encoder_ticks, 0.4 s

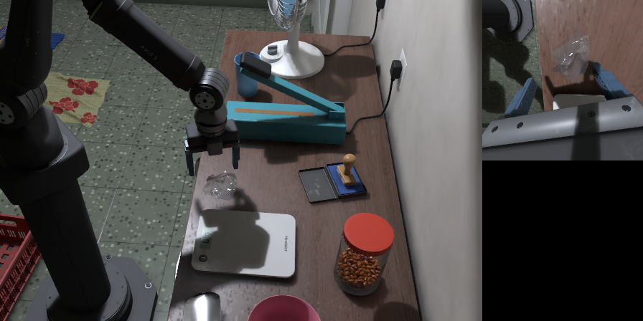R joints -37 31 99 0 50 65, 400 290 893, 0 0 -100, 46 89 0, 95. Camera 1104 -221 1759, -55 46 -70, 64 77 0
1622,2399,3174,2045,2616,2786,95

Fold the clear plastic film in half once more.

1616,2422,3146,2046,2621,2417,103
